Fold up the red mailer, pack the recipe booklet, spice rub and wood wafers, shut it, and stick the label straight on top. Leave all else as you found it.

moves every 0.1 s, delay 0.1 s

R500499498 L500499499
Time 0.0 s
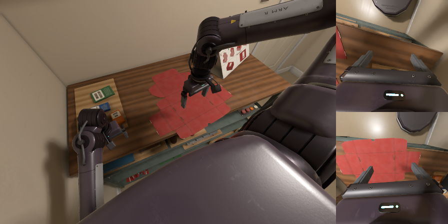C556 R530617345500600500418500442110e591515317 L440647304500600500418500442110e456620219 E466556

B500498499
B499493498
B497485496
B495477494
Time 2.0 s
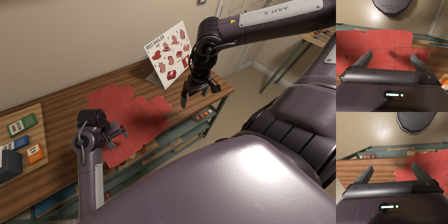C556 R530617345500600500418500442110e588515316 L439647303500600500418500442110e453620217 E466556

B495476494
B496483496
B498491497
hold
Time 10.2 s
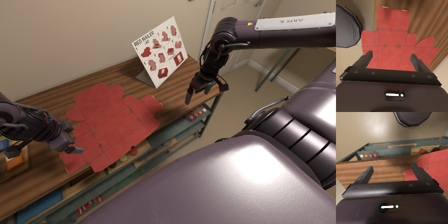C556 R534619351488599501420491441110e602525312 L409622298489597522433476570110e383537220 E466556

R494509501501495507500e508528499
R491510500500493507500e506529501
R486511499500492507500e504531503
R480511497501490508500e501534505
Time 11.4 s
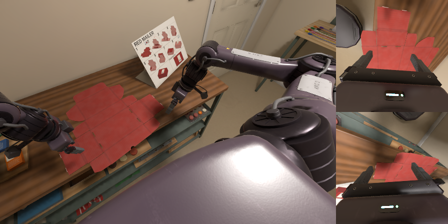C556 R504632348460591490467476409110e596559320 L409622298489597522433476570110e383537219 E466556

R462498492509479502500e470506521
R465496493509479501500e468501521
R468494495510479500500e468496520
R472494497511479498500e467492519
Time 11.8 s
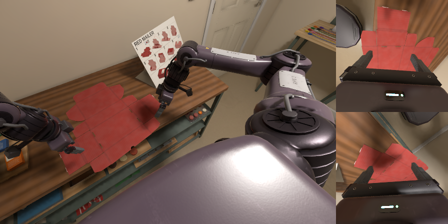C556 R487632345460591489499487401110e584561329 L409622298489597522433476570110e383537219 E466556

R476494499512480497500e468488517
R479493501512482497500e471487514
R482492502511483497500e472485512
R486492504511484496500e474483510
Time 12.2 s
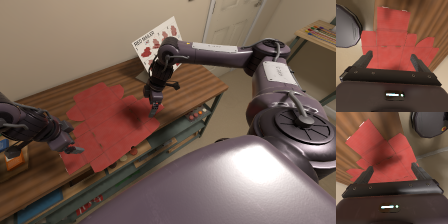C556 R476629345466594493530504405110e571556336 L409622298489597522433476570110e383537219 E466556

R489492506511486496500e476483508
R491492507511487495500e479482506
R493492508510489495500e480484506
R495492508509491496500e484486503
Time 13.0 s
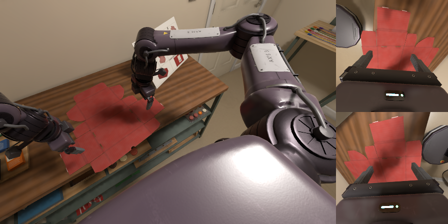C556 R468623352477597511562523425110e556542340 L409622298489597522433476570110e383537219 E466556

R499497501e495498501
R500500500501499500500e497498500
Re497500500
hold
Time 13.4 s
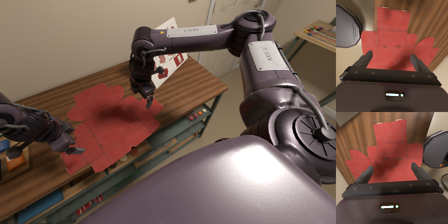C556 R468623353479597513565524428110e555541340 L409622298489597522433476570110e383537219 E466556

hold
hold
hold
R501499498
hold
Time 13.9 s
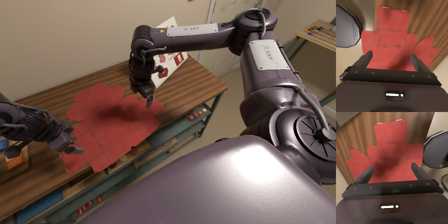C556 R468622353479597513565524428110e555541340 L409622298489597522433476570110e383537219 E466556

hold
R498508512500500499460 L487509503500500501460
R495518527501500499460 L473519509499500501460
R491525537501500499460 L463525513498499501460
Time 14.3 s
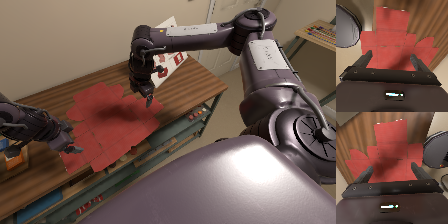C556 R467623355479597513565524428110e554541340 L407623299488597522433476570110e383538220 E466556

R489528542502500498460 L459528515499499502460
R490530544502501498460 L457530515499500502460
R491530543502501499460 L457530513499500502460e505510516
R492530540502500499460 L460530512499500502460
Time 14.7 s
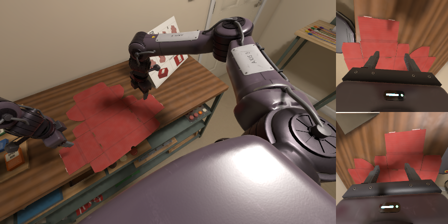C556 R463636373482597515565523428065e543547340 L390636304486597519433477570065e384543223 E466556

R493530535502500499460 L465530511500500502460
R495529525502500499464 L475529508500500502464
R497527515 L484528505
R500525505 L494525501
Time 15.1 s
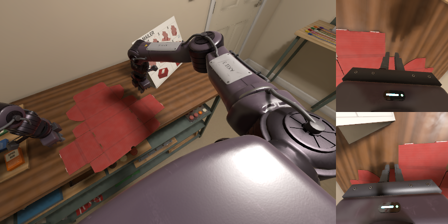C556 R459650388484597517566523428007e529555337 L374650309484597518434476571007e387549229 E466556

R503523499 L502523497
R505517495 L505517495
R506511493 L505511494
R508505491 L507505492
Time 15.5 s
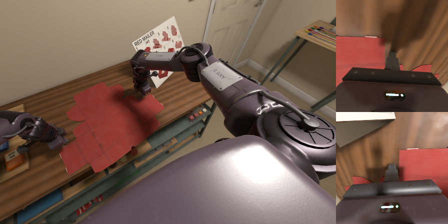C556 R459660389484597517566524429000e525561335 L373660309484597518434476571000e388555231 E466556

R511502487500501500500e512498503 L509501490500501500500
R516501481500502500500e520495505 L511501487499502500500
R520501476500502499500 L513501485499503500500
R523501473500503499500 L514501483499503499500
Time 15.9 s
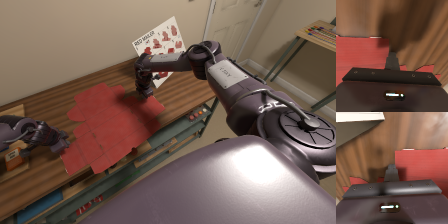C556 R463661385483597518565525428000e533559337 L376661306483597519435475572000e387555228 E466556

R523501472499504500500 L514501482499503499500
R522501472499504500500 L512501483500504500500e497497493
R521501474500503500500 L512501485500504500500
R518501478499503500500 L511501487499503499500
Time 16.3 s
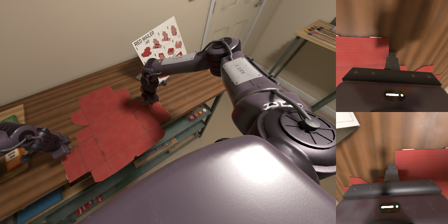C556 R472661374485597519561525425000e546558339 L381661300484597520439475575000e384554223 E466556

R515501482499503499500 L509501488499502499500
R512501485 L507501491499502499500
R510501487499501499500 L506501492499502500500
R508501490499501500500 L505501493
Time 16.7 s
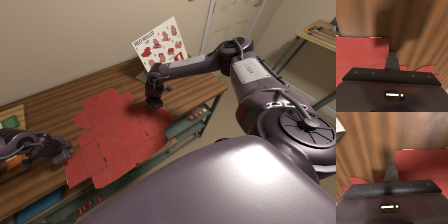C556 R479661367485597520558525422000e553558339 L384662296485597520442475577000e383553220 E466556

R506500493 L504500495
R503494497 L502495497
R500488501499500500500e498494501 L501488501499501499513
R495484507493500506500e502492501 L507483504
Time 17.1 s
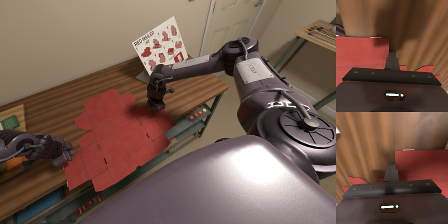C556 R481661364486597519557524422000e556558339 L386661294485597519442476578000e383553219 E466556

R493487509485500513500 L520483503498500499540
R490491509479499521500 L543484504496500497540e506494520
R487496508476498526500 L563485505494500495540e511495531
R488500507478498525500 L569492503493500495539e515501536
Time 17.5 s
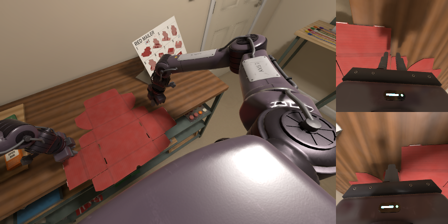C556 R478655367468595499554517418000e561556339 L395654297488598517442480579029e384550223 E466556

R489502505483499521500 L565499503493500496533
R492501502491500513500 L561505502493500496500
L559509502494500495510
R499498498500500501500 L552509501495500496500
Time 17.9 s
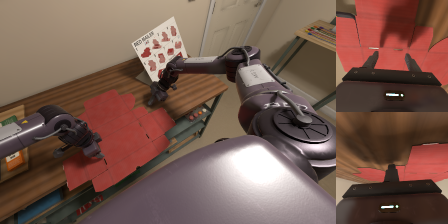C556 R472657369443578476551511415000e559564337 L424654299495600506441492580076e391553238 E466556

L541507500496500497500e521510525
L523504500498500498500e513504515
L507501499
hold
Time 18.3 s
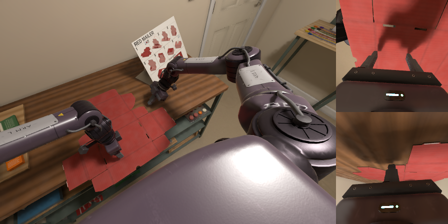C556 R472656369442578475551511415000e560563337 L442656300499600500441500581082e398556249 E466556

hold
hold
hold
R500501498 L500506499
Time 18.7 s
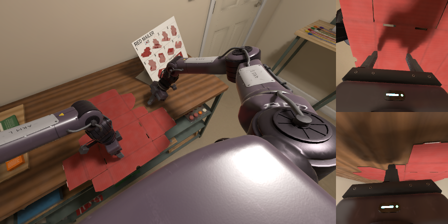C556 R472656369442578475551511415000e560563337 L442657300500600500441500581082e399556249 E466556

R499502497 L499513498
R498503497 L499513498
R498503497 L499508498501500501500
R498502496 L499504499503500502500
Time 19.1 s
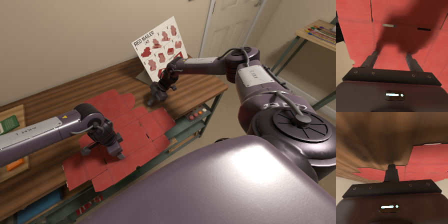C556 R472658369442578475551511415000e559564337 L442661300500600500441500581082e399559249 E466556

R498502496 L500502499505500503500
L500502499507500504500
R499501498 L500503499508500505500
R498501498 L500503499508500506500
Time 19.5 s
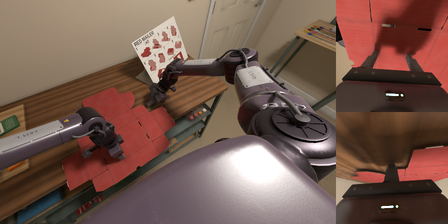C556 R471659368442578475551511415000e558565337 L441662300495600507441491580082e398559248 E466556

R498501498 L500503499508500506500
R496500497 L499503499507500505500
R494499495 L499503499506500504500
R491498492 L499502499504500503500
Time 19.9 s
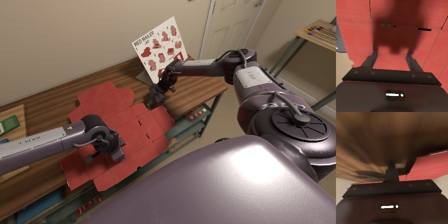C556 R470659368442578475551511415000e558565337 L441662300486597519443477578082e398559248 E466556

R489499491
R489499492
R492498493
R495497495 L500502499498500498500
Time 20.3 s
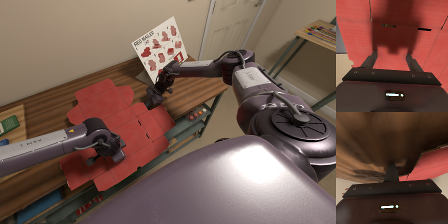C556 R466659365442578475551511415000e557566337 L441662300484596522443472578082e398560248 E466556

R498497497 L500502499495500497500
R498496498 L500502499493500495500
R498496498 L500502499492500494500e502498503
R497495497500500499500 L500502499492500494500
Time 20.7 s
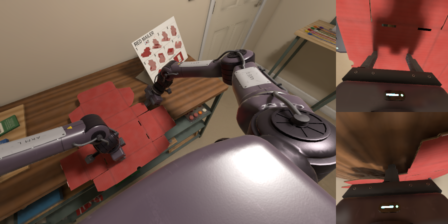C556 R465658364442578475551511415000e557566337 L441662300488598516442481579082e398560248 E466556

R496495497501500499500 L500503499492500494500
R495495496502500498500 L499503499492500495500
R495495494502500497500 L500503499493500495500
R493490491502500496500 L500503499495500496500
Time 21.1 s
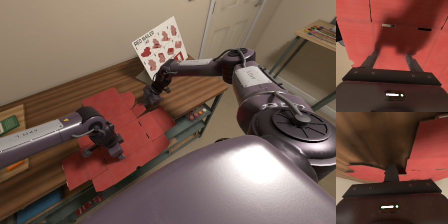C556 R463656363444579477551511415000e556565338 L441661301497600503441496581082e399558249 E466556

R490484489504500494500 L500503498497500497500
R487482487506500491500 L500503498498500498500
R484484485508499489500
R481488485509499487500
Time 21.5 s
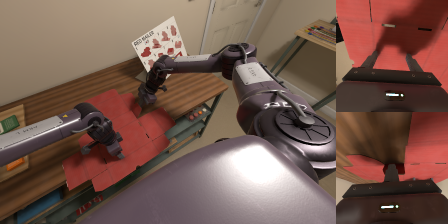C556 R459651359451585482552512415000e554561339 L441661301501600498441502581082e399559250 E466556

R478493484510500485500
R476499483510500485500e451490500
R476504483509500486500e447493496
R478510485509500488500
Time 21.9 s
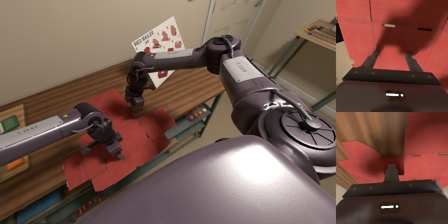C556 R450648352470595495555513418000e539556340 L441661301501600498441502581082e399559250 E466556

R482516486507500489500
R487519489505500492500
R491519492503500494500
R496514495502500496500
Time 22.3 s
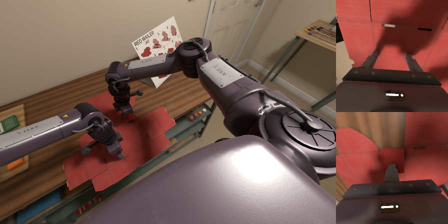C556 R442654346486599506558513419000e521557335 L442661301502600499441502581082e400559250 E466556

R499506496501500498500 L500502498
R504492494 L500496498
R510480489 L499489499
R519474480 L496488505
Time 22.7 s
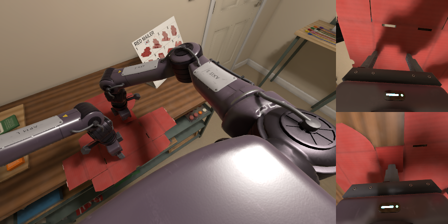C556 R442657344490599508558512419000e517558333 L442660300502600498441503581082e400558249 E466556

R526475469e523488509 L491493512500500500503
R530482462e525490508 L481497524501500501500
R532491457501500501500 L473498535502500502504
R531497452504500504500 L473499533
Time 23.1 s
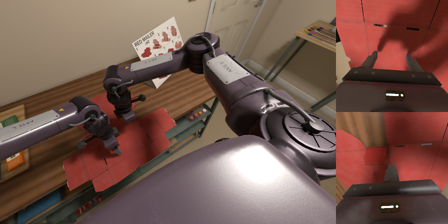C556 R452647332489599508558513420000e528553338 L436658307501600498441502581084e401557251 E466556

R529498449505499506500 L479499526502500501500
R527499447506499507500 L489505513
R525499447506499507500e500506499 L497510502
R521503450505499507500 L500514498
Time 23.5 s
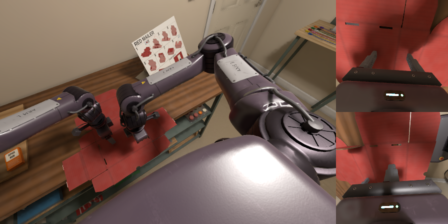C556 R466646311481597515557524421000e537556339 L427658318500600500441500581086e405557254 E466556

R518509454504499506500 L500514499
R517518456504499505500 L500509499
R514525459503499505500
R511524465502499505500e480527487 L500509499
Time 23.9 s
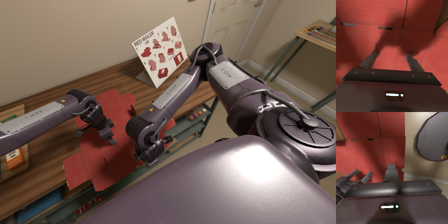C556 R474650291471593522555535424000e530563338 L427661319500600500441500581086e405559257 E466556

R509519473502499504500
R505511485
hold
R500500500500500500500
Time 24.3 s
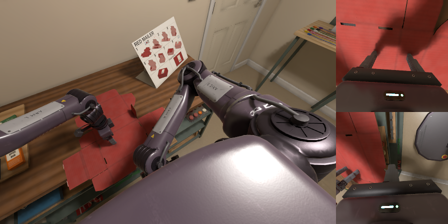C556 R479658280465591524554540426000e523573333 L427661319500600500441500581086e406559257 E466556

hold
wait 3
R499499501
hold
R500500501
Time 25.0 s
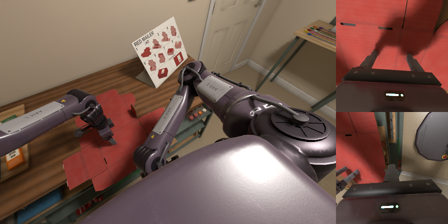C556 R478658280465591524554540426000e523573333 L426661319500600500441500581086e405559257 E466556

hold
hold
hold
R497510504502500501500
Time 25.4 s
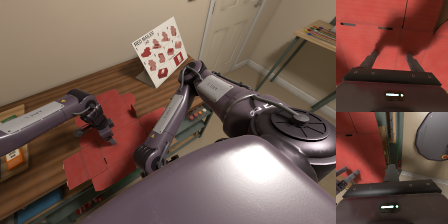C556 R478658280465591524554540426000e524573333 L426661319500600500441500581086e405559257 E466556

R493520509504501503500
R492519511505501504500
R492513511505500504500
R493506510505500503500
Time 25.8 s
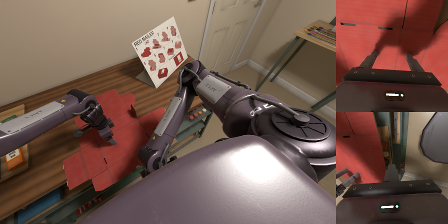C556 R475666284461587530551547428000e523573333 L426661319500600500441500581086e405559257 E466556

R495498508504500502500
R497488505502500502500e502497502
R495480506e509499503
R493476509501500501500
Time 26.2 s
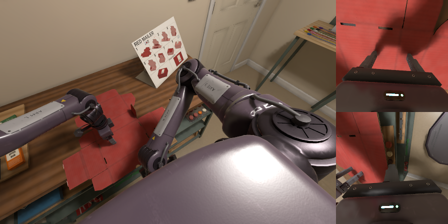C555 R474663286459585534550552431000e522572333 L426661319500600500441500581086e405559257 E466556

R492476511
R490477513
R489479514500501500500
R487482516499501499500
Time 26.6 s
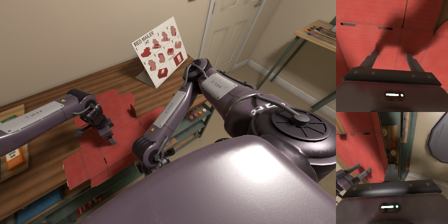C556 R471654290459585533550552431000e527572334 L426661319500600500441500580086e405559257 E466556

R487484518497500498500
R487488520496500498500e513477509
R488492522496501497500
R488495524496501495500
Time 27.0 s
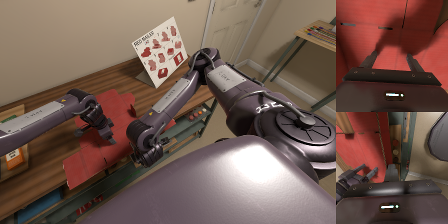C556 R466648297462588529552547428000e531565338 L426661319500600500441500580086e406559257 E466556

R488498526496501495500
R490504528496501495500
R492510528497501495500
R493515523497501496500
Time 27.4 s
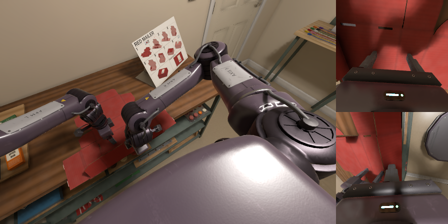C556 R461649308469592523554537425000e535561339 L427661319500600500440500580086e406559257 E466556

R494518518496501497500
R497517513497500498500
R499515511499501498500
R502511510501501499500e499501499
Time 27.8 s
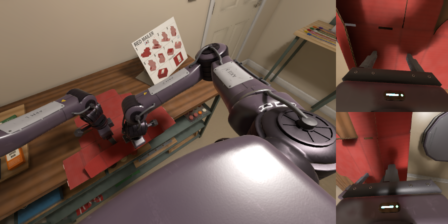C555 R458653313472594519556532423000e535562340 L426662320500600500440500580085e405559258 E466556

R508504508503501500500
R517495506504502500500
R498501498499499500500 L500501502501500500500
R490505497
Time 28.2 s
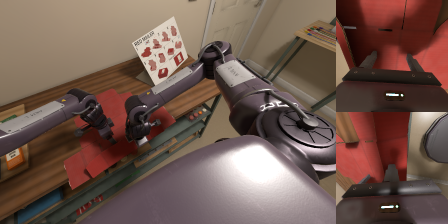C556 R461652314472593522555534424000e538561339 L426661319500600500441500580086e406559257 E466556

hold
hold
L501500498500500500500
hold
